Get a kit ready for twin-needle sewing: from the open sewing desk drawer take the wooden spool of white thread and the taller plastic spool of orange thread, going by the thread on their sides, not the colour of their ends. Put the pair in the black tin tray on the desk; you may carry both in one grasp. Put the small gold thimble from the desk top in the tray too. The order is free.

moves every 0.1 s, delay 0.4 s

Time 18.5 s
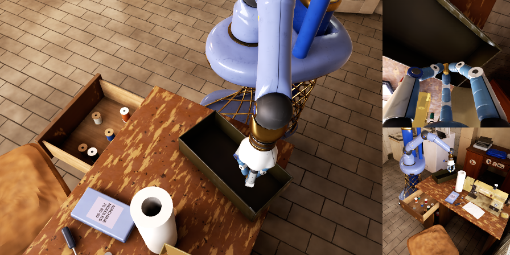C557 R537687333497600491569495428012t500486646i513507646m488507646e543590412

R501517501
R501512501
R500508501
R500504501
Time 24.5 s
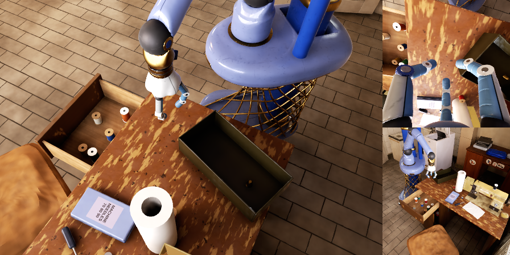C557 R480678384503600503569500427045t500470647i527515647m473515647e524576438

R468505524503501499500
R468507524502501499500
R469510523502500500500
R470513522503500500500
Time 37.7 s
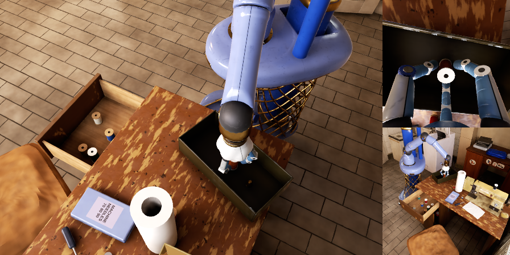C557 R529699350511599509536505407040t500472647i524513647m476514647e536592412

R500498501
R501496501
R501492500
R500488500
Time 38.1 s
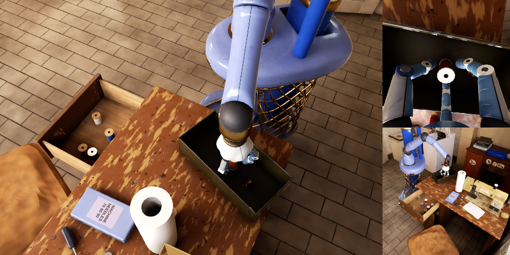C557 R529699350511599509536505407046t500469647i527515647m473515647e536592412

R500483500
R500480500
R498476501
R495474503
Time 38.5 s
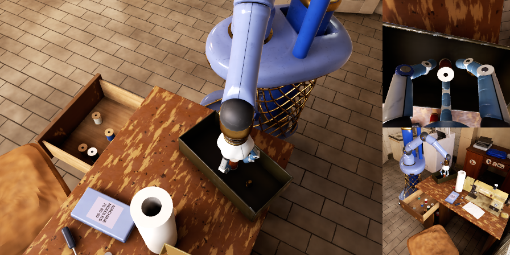C557 R529696350511599509536505407046t500469647i527515647m473516647e536591412

R488475506
R482477510
R474483514
R469489517e493492511
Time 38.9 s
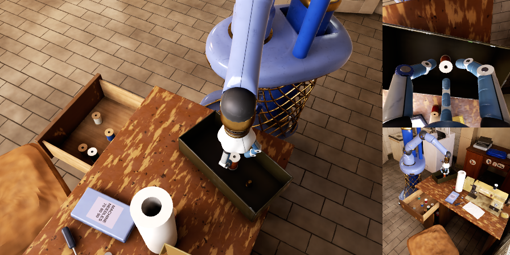C557 R529688351511599509536505407046t500469647i527515647m473516647e537588415

R466494518
R465496519500501500500
R464497520500502501500
R463498521500503501500
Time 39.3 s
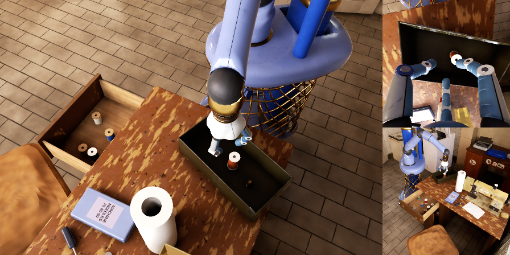C557 R520679355511599509536504407046t500469647i527515647m473516647e535584421

R463499521499504501500
R464500520499504502500
R464499520500503502500
R464499520500503502500t500498500i501501500m499501500
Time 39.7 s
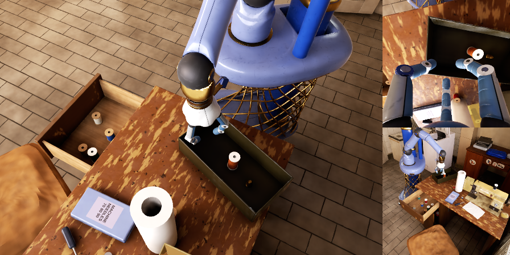C557 R506677364510599508534504406046t500469647i527515647m473516647e531581425

R464499520499503501500
R464499520499504502500t500499500i501501500
R463500519499504502500
R463500519499503502500
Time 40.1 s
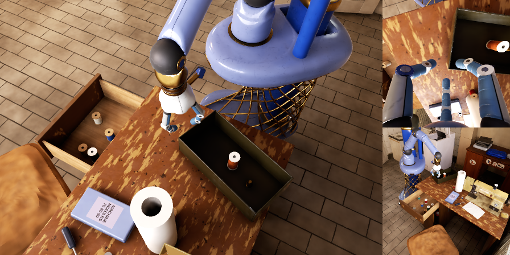C557 R491677372509599507529504405046t500469647i527515647m473516647e526580429

R463500520500503501500
R464501520500504502500
R463502520499504502500
R464502520499503502500
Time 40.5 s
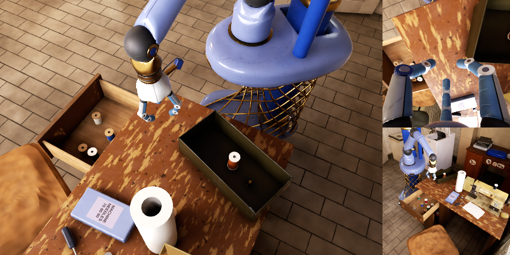C557 R475677380507600505524503403049t500467647i528516647m472516647e520580433

R465503520499503502500
R465505520499504502500
R465505519499504502500
R465507519499503501500
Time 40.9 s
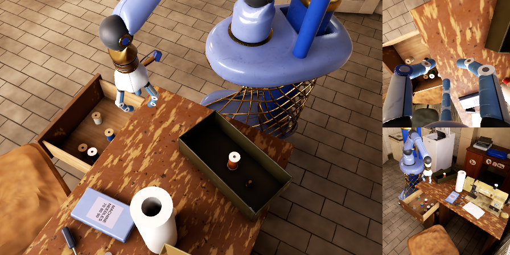C557 R460678389506600503519502402049t500467647i528516647m472516647e514582435

R465509519499503501500e483514501
R466511519499504502500
R467513518500504502500
R467516518500504502500
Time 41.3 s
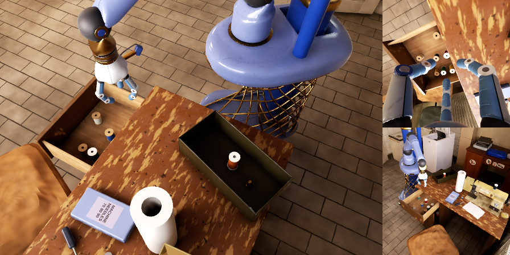C557 R446680397504600502514502401049t500467647i528516647m472516647e507586437

R469521517499503502500
R472524516499503502500
R475529514499502502500
R478533512
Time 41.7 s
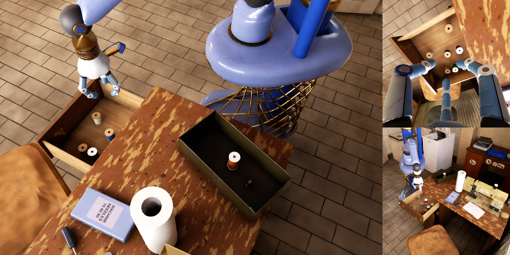C557 R431685405503600501509501400049t500467647i528516647m472516647e499593438

R483535509500501501500
R487535507
R490535505
R493533504
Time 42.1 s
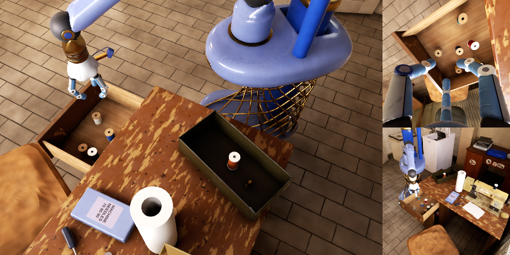C557 R420696412501600500506500400049t500467647i528516647m472516647e490602440

R495530502
R496527501
R497524502
R498522502
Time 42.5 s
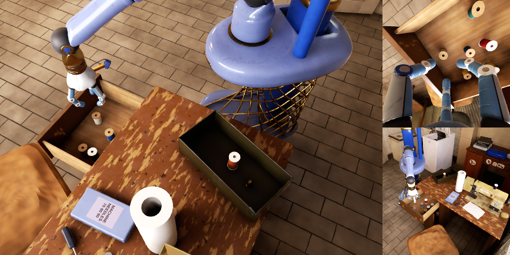C557 R415710415501600500505500400049t500467647i528516647m472516647e484612440

R499518501
R500514501
R500509501
R499505500
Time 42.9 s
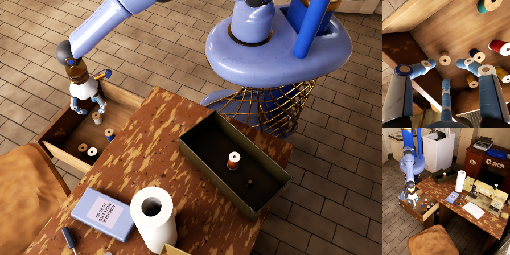C557 R413722415501600500505500400049t500467647i528516647m472516647e481620440

R499502500
hold
R500500500
hold
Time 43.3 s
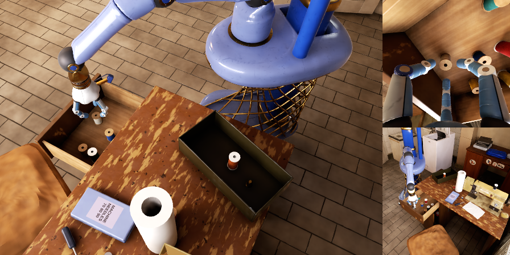C557 R413727416500600500505500400049t500467647i528516647m472516647e479624440

hold
R500501500
R500503500
R500505500
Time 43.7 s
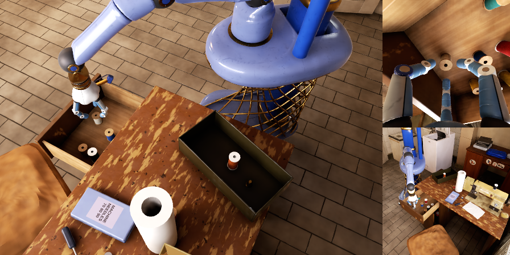C557 R413728415500600500505500400049t500467647i528516647m472516647e479625440

R500507500
R500509501
R500510501
R500510500
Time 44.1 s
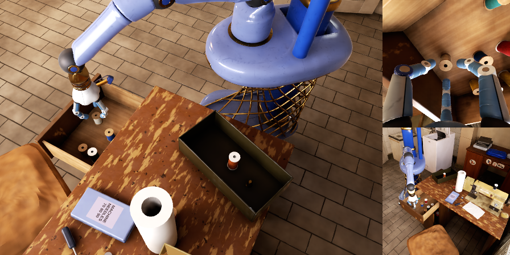C557 R413728415500600500505500400049t500467647i528516647m472516647e479625440

R500510500
R500510500
R500508500
R500506500
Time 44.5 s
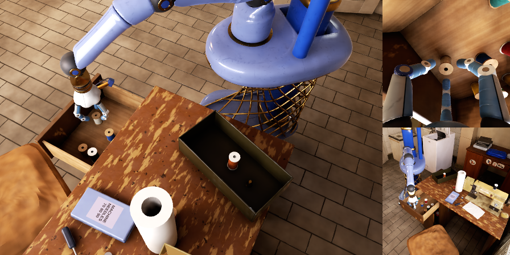C557 R413732416500600500505500400049t500467647i528516647m472516647e478628440

R500504500
R500502500
hold
Rt500503500i497498500m502498500
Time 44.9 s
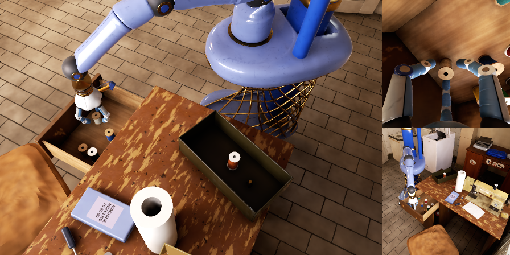C557 R413736416500600500505500400049t500467647i528516647m472516647e478631440

Rt500509500i492496500m507496500
Rt500507500i495497500m505497500
Rt500505498i494497498m506497498
Rt500502500i498499500m502499500
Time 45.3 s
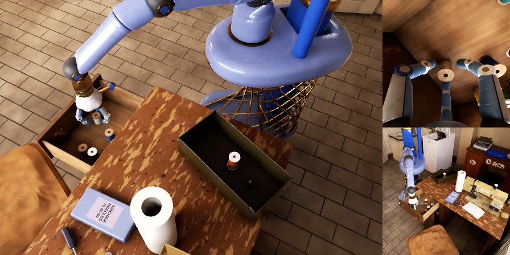C557 R413737415500600500505500400049t500468647i528516647m472516647e478632440

Rt500504500i496498500m504498500
hold
Rt500503500i497498500m503498500
Rt500502499i496498499m503498499
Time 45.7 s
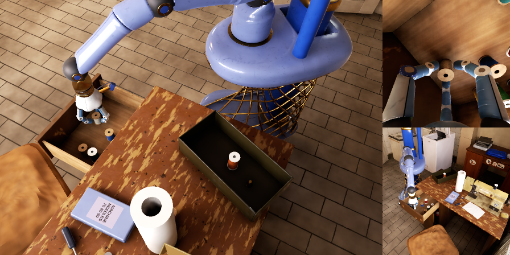C557 R413737415500600500505500400033t500476646i521512646m478513646e478632440

Rt500504498i495497497m505497497
Rt500505498i494496497m506496497
hold
Rm505497498
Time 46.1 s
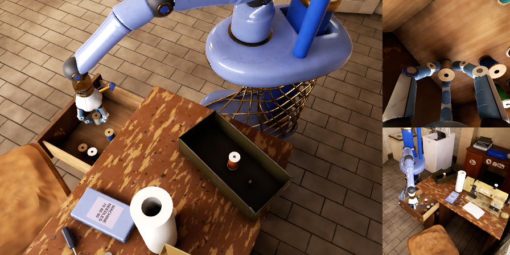C557 R413737415500600500505500400029t500478647i519511647m480512647e478632440

hold
hold
R500498500
R500497500
